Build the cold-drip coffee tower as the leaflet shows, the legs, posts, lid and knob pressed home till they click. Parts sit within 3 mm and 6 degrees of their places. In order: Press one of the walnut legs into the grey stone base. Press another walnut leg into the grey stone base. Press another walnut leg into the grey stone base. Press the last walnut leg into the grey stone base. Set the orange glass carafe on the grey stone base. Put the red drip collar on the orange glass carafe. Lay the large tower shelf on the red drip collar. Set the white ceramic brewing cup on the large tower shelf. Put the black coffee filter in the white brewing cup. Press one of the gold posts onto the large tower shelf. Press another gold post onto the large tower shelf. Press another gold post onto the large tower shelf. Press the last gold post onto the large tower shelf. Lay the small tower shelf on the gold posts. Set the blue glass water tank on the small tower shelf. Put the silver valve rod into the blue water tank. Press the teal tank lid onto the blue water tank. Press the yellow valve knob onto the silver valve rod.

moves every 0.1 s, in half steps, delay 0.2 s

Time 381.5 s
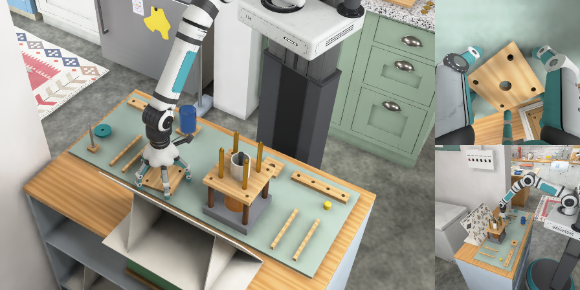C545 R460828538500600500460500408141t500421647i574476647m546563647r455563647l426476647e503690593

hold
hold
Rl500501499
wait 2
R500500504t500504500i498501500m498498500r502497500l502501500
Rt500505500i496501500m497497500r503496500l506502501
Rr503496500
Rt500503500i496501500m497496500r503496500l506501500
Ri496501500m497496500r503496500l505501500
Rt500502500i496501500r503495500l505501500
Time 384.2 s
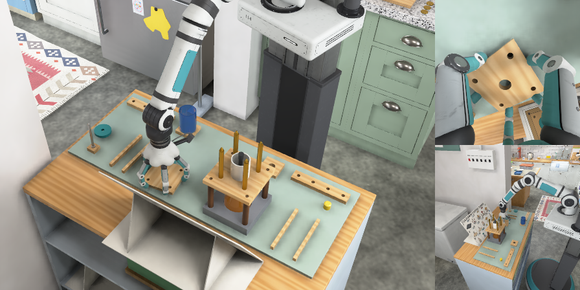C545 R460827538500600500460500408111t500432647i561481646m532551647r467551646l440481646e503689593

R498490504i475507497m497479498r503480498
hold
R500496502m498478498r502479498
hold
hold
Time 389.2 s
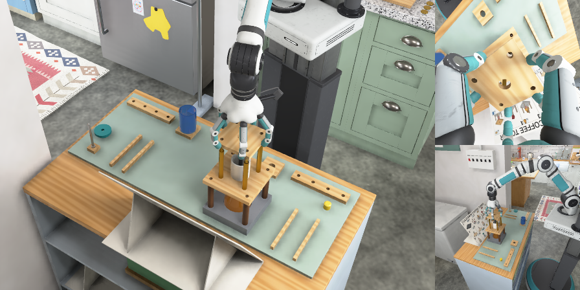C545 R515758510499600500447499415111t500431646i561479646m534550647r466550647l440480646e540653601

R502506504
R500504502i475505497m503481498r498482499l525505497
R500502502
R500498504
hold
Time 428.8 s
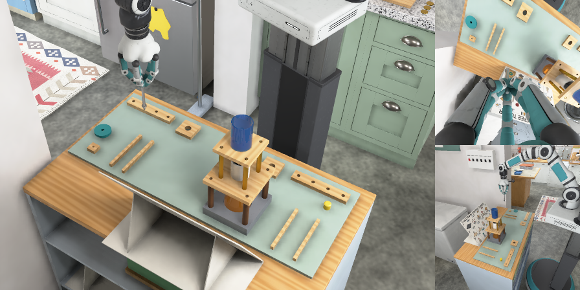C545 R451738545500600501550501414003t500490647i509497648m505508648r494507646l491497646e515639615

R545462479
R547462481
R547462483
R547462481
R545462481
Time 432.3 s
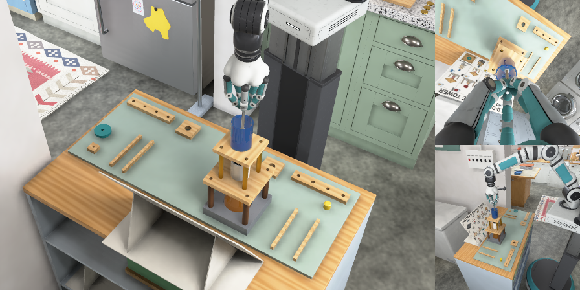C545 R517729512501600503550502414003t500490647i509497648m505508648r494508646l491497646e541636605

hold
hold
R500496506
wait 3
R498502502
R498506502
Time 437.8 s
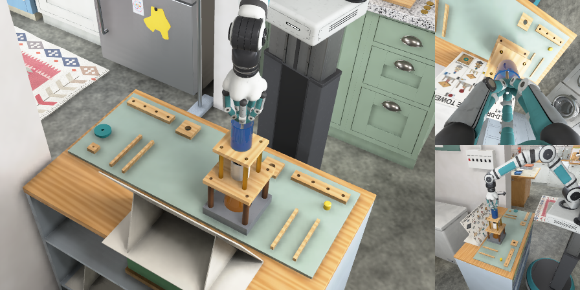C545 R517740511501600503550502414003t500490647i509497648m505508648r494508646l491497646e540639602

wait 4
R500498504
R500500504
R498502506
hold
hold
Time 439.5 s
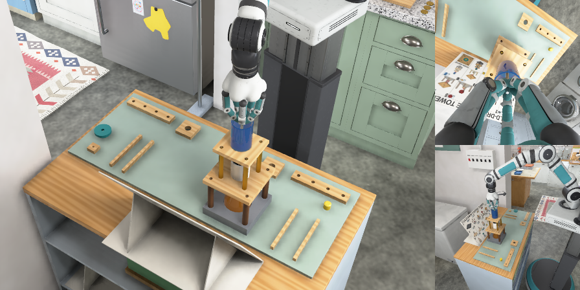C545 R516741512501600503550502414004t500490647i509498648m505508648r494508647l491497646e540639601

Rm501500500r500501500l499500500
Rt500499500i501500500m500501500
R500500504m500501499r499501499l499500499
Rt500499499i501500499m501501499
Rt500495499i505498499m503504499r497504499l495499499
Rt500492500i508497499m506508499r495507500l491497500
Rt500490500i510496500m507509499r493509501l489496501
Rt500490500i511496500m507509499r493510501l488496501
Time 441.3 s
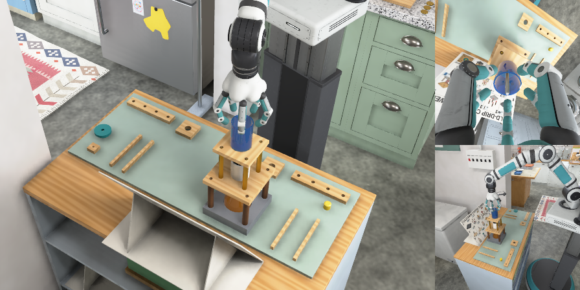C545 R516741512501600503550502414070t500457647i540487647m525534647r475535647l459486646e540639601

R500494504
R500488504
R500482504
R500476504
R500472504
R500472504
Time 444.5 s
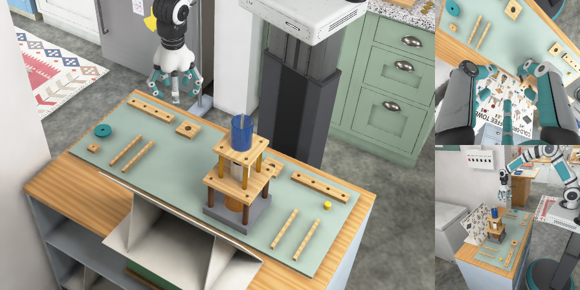C545 R471746544501600500563500423070t500457647i540487647m525535647r475535647l459486646e523634616

R439552546
R441554548
R441550548
R441548548
R441550550
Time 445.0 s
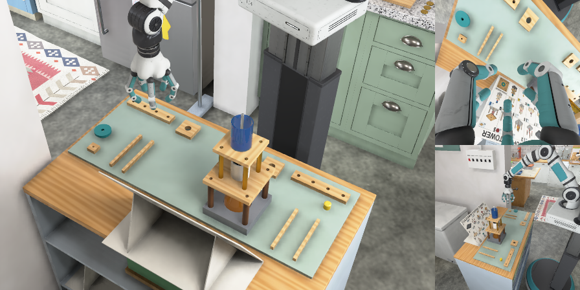C545 R454761556501600500563500422070t500457647i540487647m525535647r475535647l459486646e512640616

R441552550
R441550548
R441548546
R441548546
R439550546
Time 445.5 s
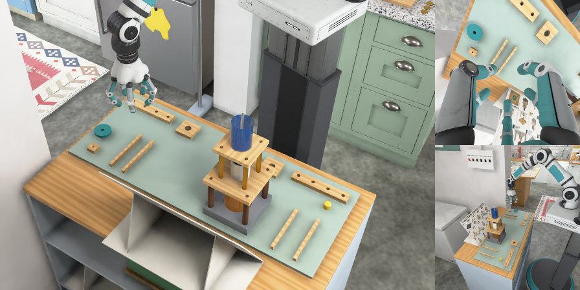C545 R437775568501600500563500422070t500457647i540487647m525535647r475535647l459486646e500649617

R439550546
R441550548
R445552545
R448558541
R456566537
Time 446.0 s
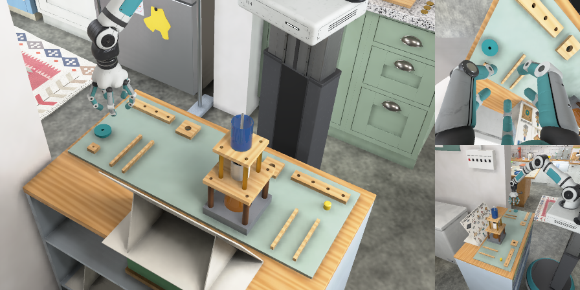C545 R420789580501600500563499422070t500457647i540487647m525535647r475535647l459486646e488662620

R464576532
R473580524
R479580519
R487564513
R494546508
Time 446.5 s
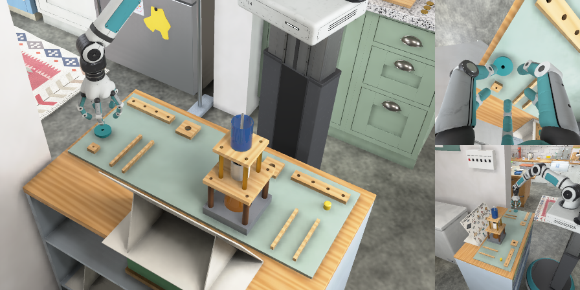C545 R408809589501600500563499422070t500457647i540487647m525535647r475535647l459486646e478680622

R498522506
hold
hold
hold
R502498500
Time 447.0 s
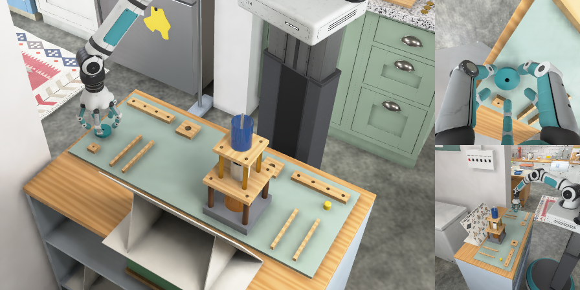C545 R406820591501600500563500422070t500457647i540487647m525535647r475535647l459486646e476690623

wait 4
R502498500
R504498500
hold
hold
hold
R500502502
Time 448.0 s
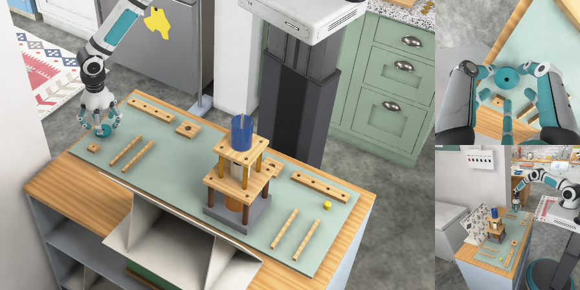C545 R406820590500600500563500422070t500457647i540487647m525535647r475535647l459486646e476689622

R500508502
R502514502
R502516500
R502516500
R500516502
R500516502
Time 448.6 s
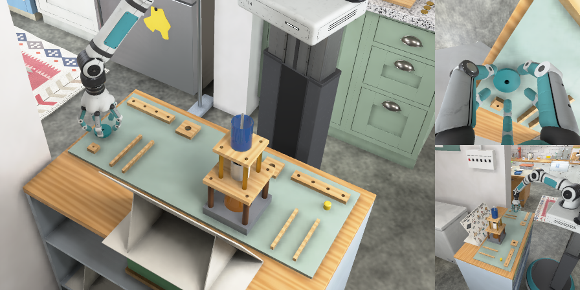C545 R406823590501600500563500422070t500457647i540487647m525535647r475535647l459486646e475692622

R502514502
R502510502
R502508502
hold
hold
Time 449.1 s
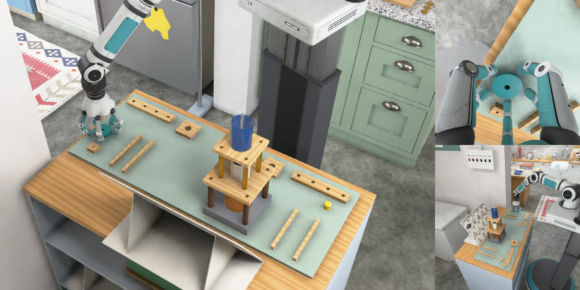C545 R406827590501600500563500422070t500457647i540487647m525535647r475535647l459486646e475696622

hold
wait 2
Rt500504500i497501500m498497500r502497500l503501500
Rt500505500i495502500m497496500r503496500l504502500
Rt500505500r503496500l504502500
Rt500505500i495502500m497496500r503496500l504502500
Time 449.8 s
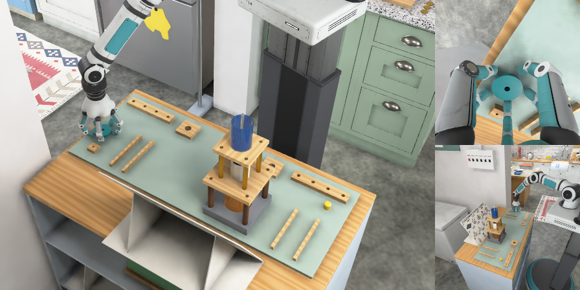C545 R406828590501600500563500422067t500459647i539487647m524533647r476534647l460487646e475697622

Rt500505500i495502500m497496500r503496500l505501500
Rt500505500i495502500m497496500r503496500
Rt500505500i495502500m497496500r503496500l505501500
Rt500501500i499500500m499499500r501498500l501500500
Rt500505497i493502497m496494497r504493497l506502497
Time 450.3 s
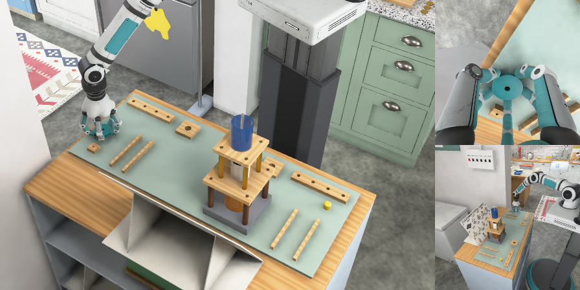C545 R406828590501600500563500422054t500466647i533490647m521528647r479529647l466489647e475697622

Rt500509496i488504495m492490495r508488494l512504495
Rt500512495i485505493m490487493r510486493l515505494
Rm491488494
Ri486504494
Rm492488495
hold
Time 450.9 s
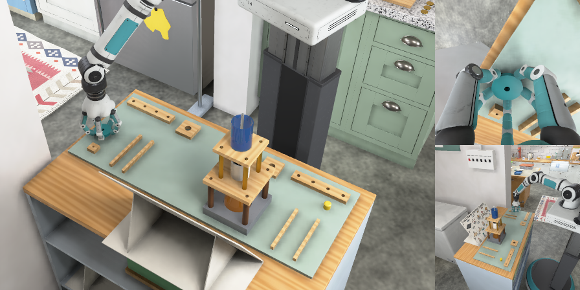C545 R406828590501600500563500422051t500467646i531490646m519527646r480528646l467489646e475697622

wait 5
R502494502
R500490502
R502488502
R504486502
R502482502
R500482502i486503495r511488494l514506495
R500484504
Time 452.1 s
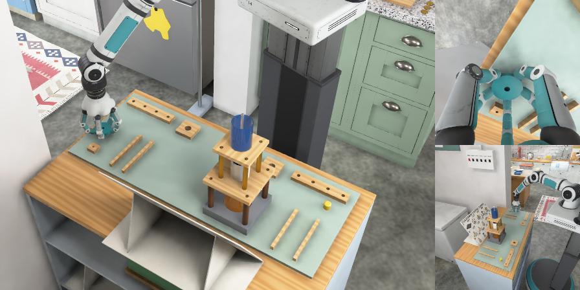C545 R406826591501600500563500422051t500467646i531490646m519527646r480528646l467489646e475695622

R502484502
R502486502
R502490502
R502494502
hold
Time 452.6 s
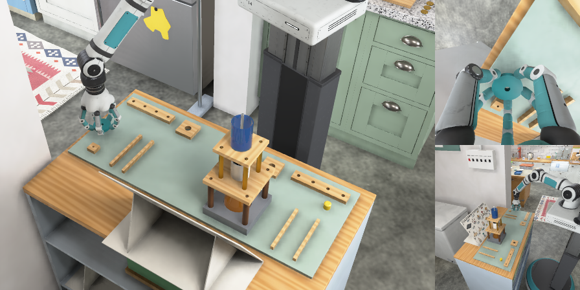C545 R406822591500600500563500422052t500467646i531490646m520527646r480528646l467490646e475691622

hold
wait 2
R506480498
R510458495
R516438491i486505494r509487494l514504495
R519428489
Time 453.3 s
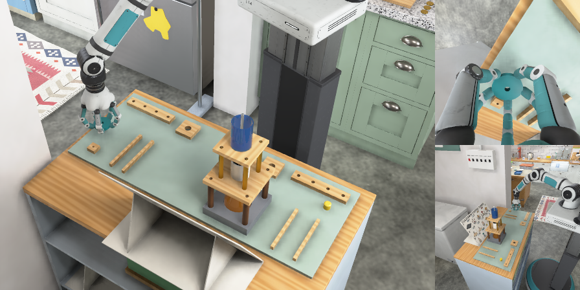C545 R407819590500600500563500422052t500467646i531490646m520527646r480528646l467490646e476690622

R521422487
R525424484500498500500
R533432478
R540440472
R548446467
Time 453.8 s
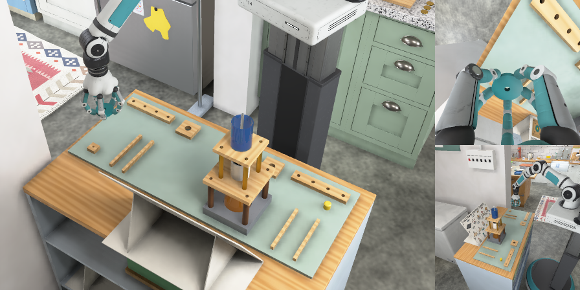C545 R412800587500600500564500423052t500467646i531490646m520527646r480528646l467489646e481673622

R552448465
R554448463
R554448463
R552450463
R552450463
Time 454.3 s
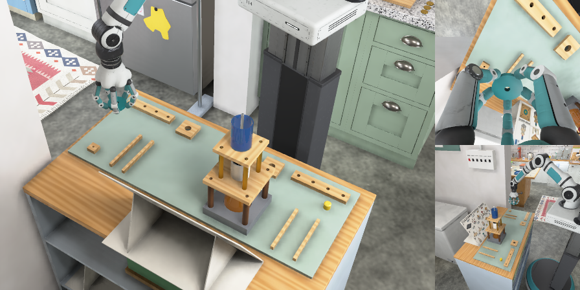C545 R426786577500600500564500423052t500467646i531490646m520527646r480528646l467489646e491658619

R554450463
R554448465
R554448465
R552446465
R548446465
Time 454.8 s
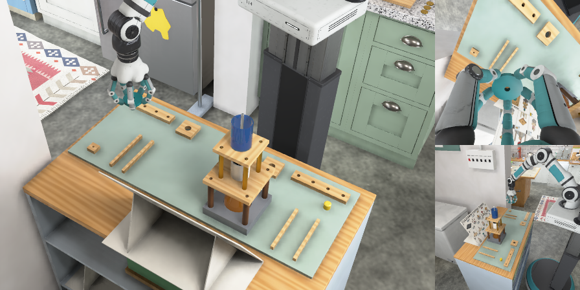C545 R440772567500600500564500423052t500467646i531490646m520527646r480528646l467489646e502647617

R548448463
R550450463
R552450465
R552450467
R552450467
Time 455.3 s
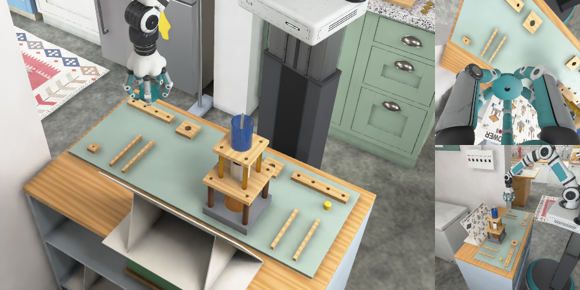C545 R454758556500600500564500423052t500467646i531490646m520527646r480528646l467489646e513639617

R550450465
R550450463
R550450465
R552450467
R552450467
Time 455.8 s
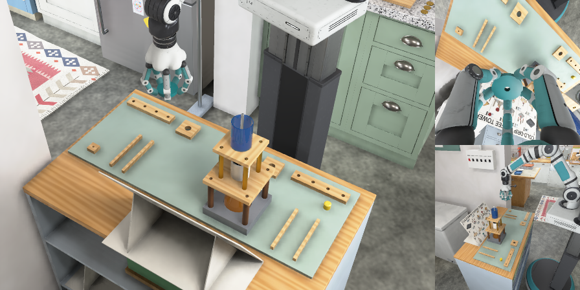C545 R468745546500600500564500423051t500467646i531490646m520527646r480528646l467489646e522634617

R552450465i486503495l514505495
R552454463
R554460461
R560470460
R564478460
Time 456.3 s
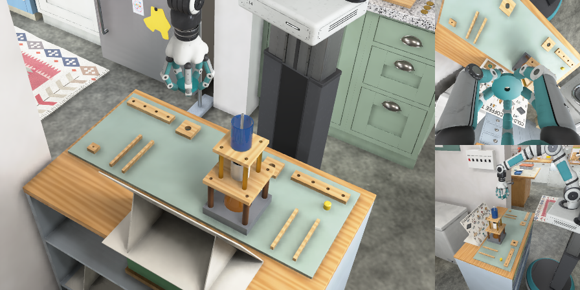C545 R483732535500600500564500423051t500467646i531490646m520527646r480528646l467489646e530631617

R566486458
R565492454
R568494456
R568494458
R566498460
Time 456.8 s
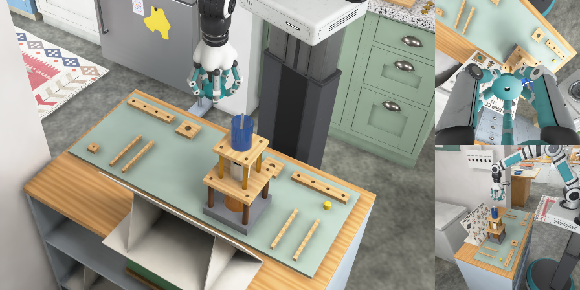C545 R500728523500600500564500423051t500467646i531490646m520527646r480528646l467489646e536631613

R560500460
R544508469
R529512480
R514510493
R504504502
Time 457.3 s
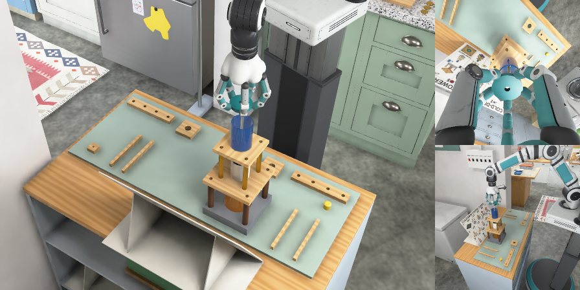C545 R516730512500600501564501423051t500467646i531490646m520527646r480528646l468489646e541635607

R500502504
R498504504
R498506504
R500504504
R500502504
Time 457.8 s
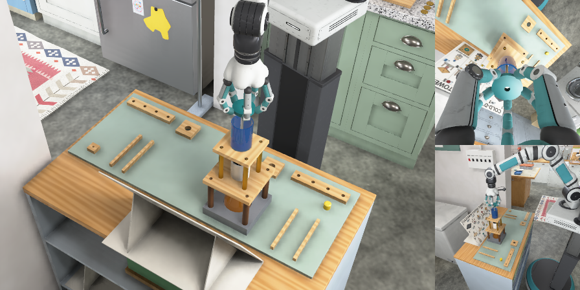C545 R517732512500600500564500423051t500467646i531490646m520527646r480528646l468489646e541636605

R500500504
R500500504
hold
hold
hold
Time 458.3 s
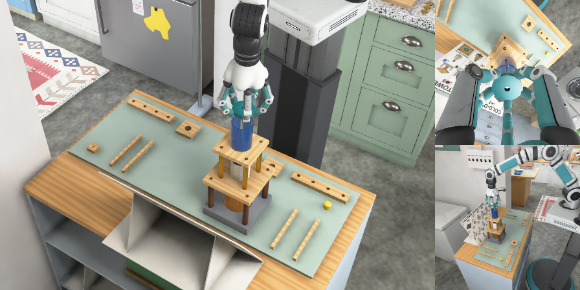C545 R517733511500600500564500423051t500467646i531490646m520527646r480528646l468489646e541636605

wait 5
R498496506
hold
hold
hold
R500500504
R500502504
R500504504
R498506506
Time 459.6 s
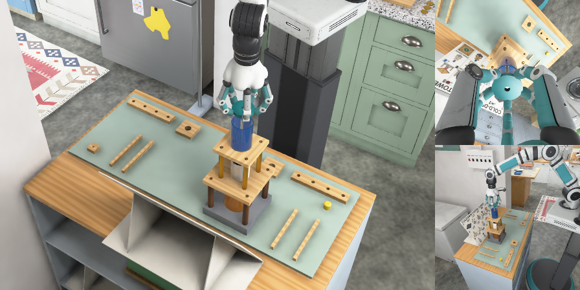C545 R516733512500600500564500423051t500467646i531490646m520527646r480528646l468489646e541636605

R498508506
R500506504
R500506502
R500506502
R500506504
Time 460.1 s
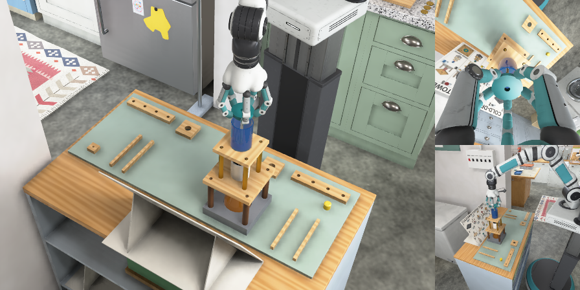C545 R516735512500600500564500423051t500467646i531490646m520527646r480528646l468489646e541636605

hold
R500500504
hold
hold
hold
R500498504
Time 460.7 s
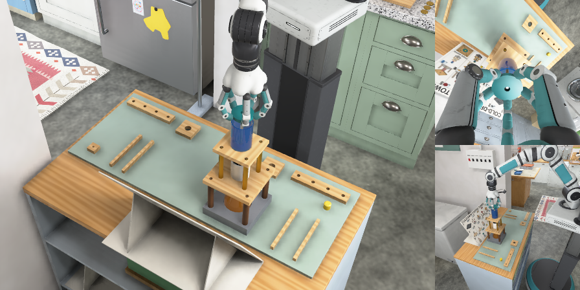C545 R516737512500600500564500423051t500467646i531490646m520527646r480528646l468489646e540637604

R500500504
R502504504
R502504504
R500504504
R500504504
R500504504i487505495r509486494
R500504502
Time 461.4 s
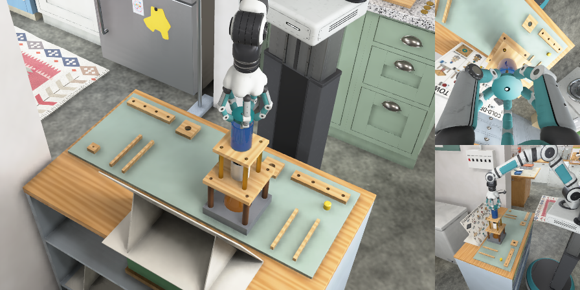C545 R517738512500600500564500423051t500467646i531490646m520527646r480528646l468489646e540637604

R500502502
R500500504
hold
R500498504
hold
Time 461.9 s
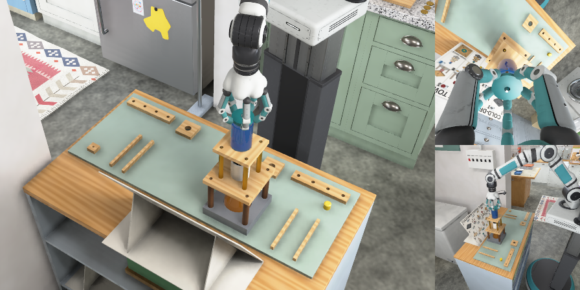C545 R517740512500600500564500423051t500467646i531490646m520527646r480528646l468489646e540637603

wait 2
R498498504
R498500504i486503495
R498504504
R500504504
R500504504
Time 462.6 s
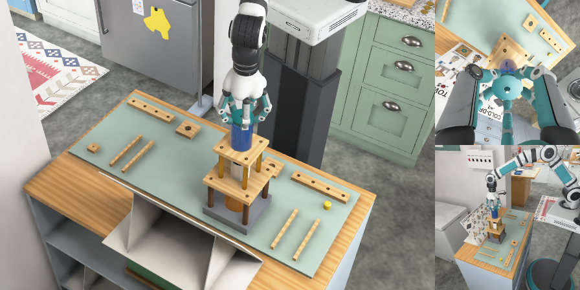C545 R516740512500600500564500423051t500467646i531490646m520527646r480528646l468489646e540637603

R500504504
R500504504
hold
hold
hold
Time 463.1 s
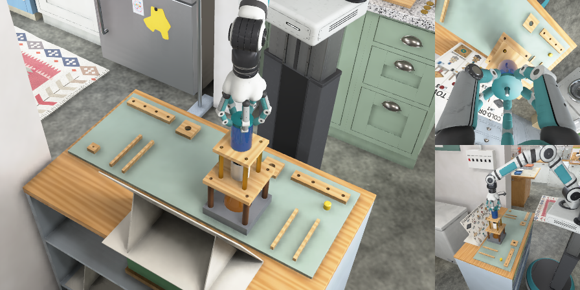C545 R516742512500600500564500423051t500467646i531490646m520527646r480528646l468489646e540638603

hold
hold
Rr510487494l514506495
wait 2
R500500504
hold
R500500504
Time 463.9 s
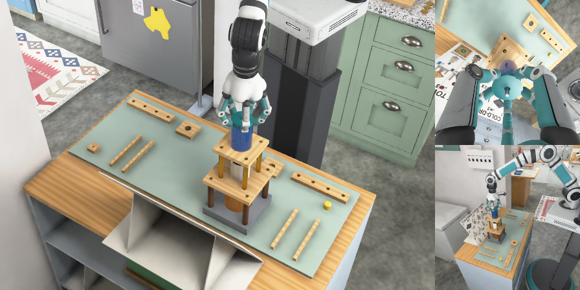C545 R516742512500600500564500423051t500467646i531490646m520527646r480528646l468490646e540638603

R498502504
hold
R500504504
R500506504
R500508504
R500510504
R500512504
hold
R500512504
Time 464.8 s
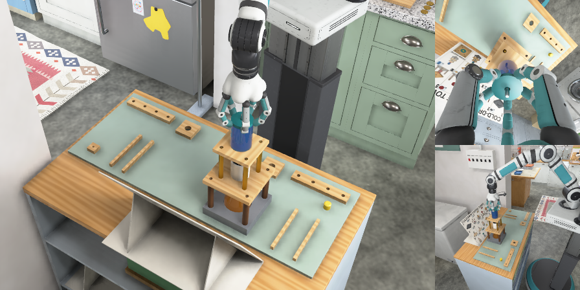C545 R516743512500600500564500423051t500467646i531490646m520527646r480528646l468490646e540638602

hold
hold
hold
Rt500510497i487505495r508486494l514505494
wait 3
R498508504
R498504504
R500502504
R498500504
R498496506
hold
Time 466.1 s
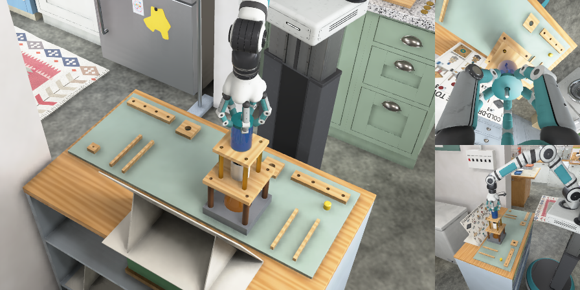C545 R516743512500600500564500423051t500467646i531490646m520527646r480528646l468490646e540638602

R500494504
hold
hold
hold
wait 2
Ri486504495r509487494
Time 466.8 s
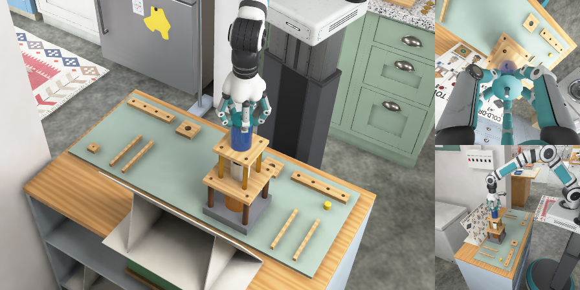C545 R516742512500600500564500423051t500467647i531490646m520527646r480527646l468489646e540638602

hold
hold
R500498504
R500500504
R500502504
R500502504
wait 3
Rt500505498i493502497m495494497r505493497l507502497
Rt500499500i499500500m500499500r500499500l501500500
Ri501500500m501500500r500501500l499500500
Rm501500500
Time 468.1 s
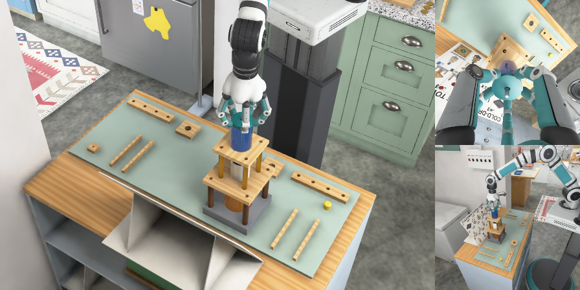C545 R516743512500600500564500423053t500466647i532490646m520527646r480528646l467489646e540638602

Rt500499500i501500500m500501500r500501500
Rm500501500r499500500l499500500
Rt500494500i505498500m503504500r497503500l495498500
R500500504t500492500i508497500m505507500r495506500l491497500
Rt500494500m504506500r495506500l493497500
Rm502503500r498503500l497499500
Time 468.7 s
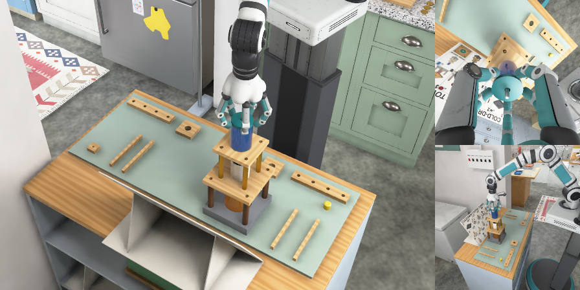C545 R516743512500600500564500423060t500462647i535489647m522530646r478531647l463488646e540638602

hold
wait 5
R500494504
R500488504
R500482502
R500476502
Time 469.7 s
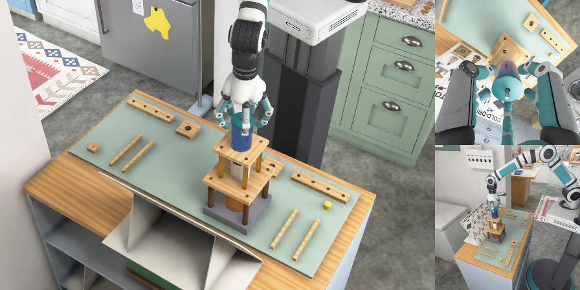C545 R516743512500600500564500423070t500458647i541487647m525535646r474535647l459487646e540638602

R500470504
R500470504
R500470504
R500472504
R500474502
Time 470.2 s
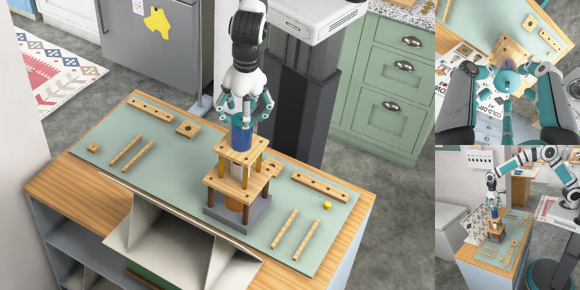C545 R516737512500600500564500423070t500458647i541487647m525535646r474535647l459487646e540637604

R500480502
R500486504
hold
hold
hold
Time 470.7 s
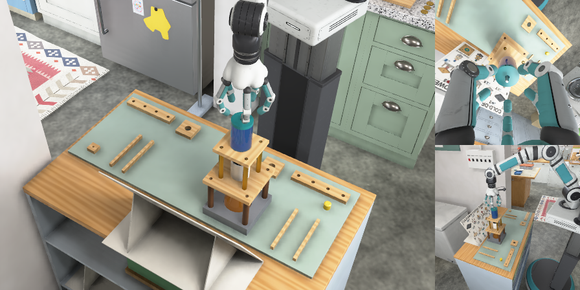C545 R516732512500600500564500423070t500458647i541487647m525535646r474535647l459487646e541635605

hold
hold
R518492503500506500500t500504500i496501500m498497500r502497500l503501500
R540486504500510500500t500507500i493502500m496495500r504494500l506502500
R564490506500512500500t500510500i490503500m494492500r506492500l509503500
R581500507500514500500t500511500i489504500m493491500r507491500l510503500
